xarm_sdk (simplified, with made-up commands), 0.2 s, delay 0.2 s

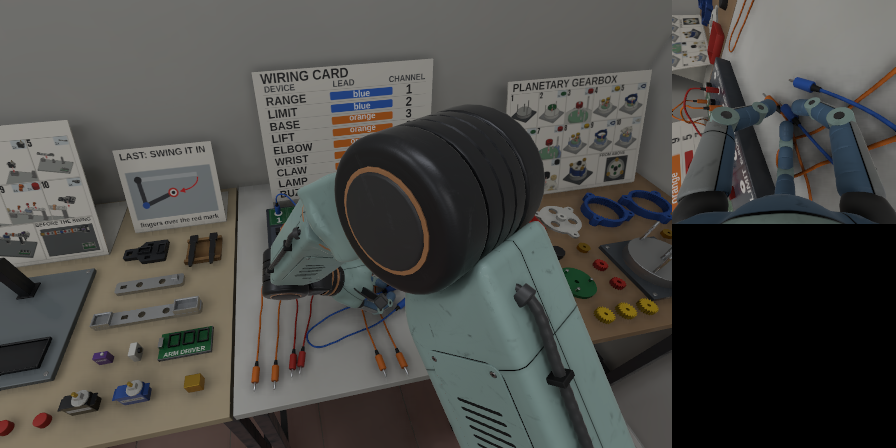R 412 16 26, 14 -80 -59, -9 58 -81, 22, tips 0 -19 147, 16 9 146, -15 12 147. Base. Camera 63 195 598, 68 -13 -72, -19 -98 0
arm.set_servo_cartesian([411.7, 15.7, 25.7, -126.0, 0.9, -170.4])
arm.set_gripper_position(133)
arm.move_thumb(0.0, -19.0, 146.6)
arm.move_index(16.2, 9.4, 146.3)
arm.move_middle(-15.2, 12.4, 146.5)
base.move(0.0, 0.0, 0.0)

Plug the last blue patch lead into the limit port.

arm.set_servo_cartesian([403.2, 12.5, 27.8, -126.1, 0.4, -178.7])
arm.move_thumb(0.0, -19.4, 146.1)
arm.move_index(16.4, 9.7, 146.4)
arm.move_middle(-16.3, 9.9, 146.5)
